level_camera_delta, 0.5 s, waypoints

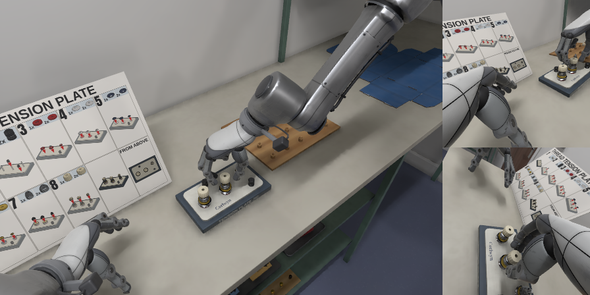R -11 523 463, 1 100 1, -100 1 -2, 35, tips 14 26 134, 25 76 135, 7 76 135, -11 43 71. L -206 523 277, 38 89 26, 31 15 -94, 104, tips 9 10 133, 25 -112 135, 6 -113 135, -11 -113 131. Base. Camera 601, -3 68 73, 100 4 0

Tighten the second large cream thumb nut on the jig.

R499499501498399500501t500499499m500500500r500500500 L499500500500500500500 B500500500
